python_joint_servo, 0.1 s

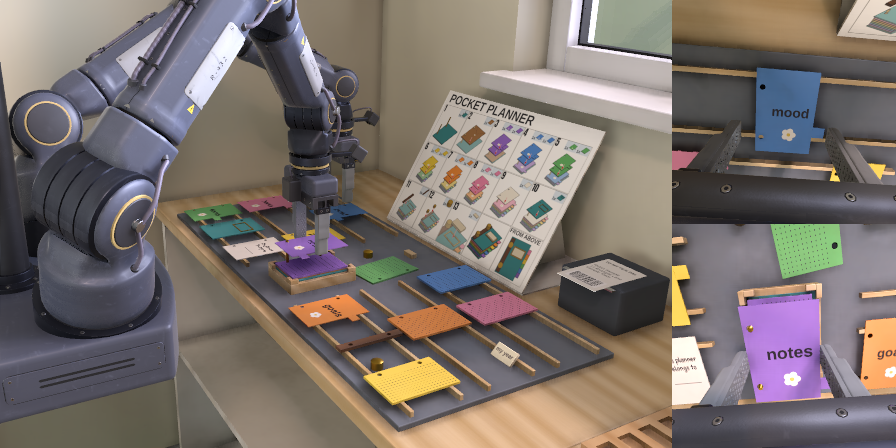R joints -31 49 -4 97 -21 46 44, 442 2 81, 0 -1 -100, 0 -100 1, 69. L joints 3 59 -4 56 -19 64 3, 632 258 68, 0 0 -100, 0 -100 0, 83. Torso joints 480. Base. Camera -88 -1059 552, 45 82 -35, 88 -48 1
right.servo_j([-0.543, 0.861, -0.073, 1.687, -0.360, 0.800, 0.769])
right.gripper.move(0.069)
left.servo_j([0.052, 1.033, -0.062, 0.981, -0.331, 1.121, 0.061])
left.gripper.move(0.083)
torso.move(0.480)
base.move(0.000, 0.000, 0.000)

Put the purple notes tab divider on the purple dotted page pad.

right.servo_j([-0.539, 0.872, -0.075, 1.688, -0.363, 0.786, 0.770])
right.gripper.move(0.061)
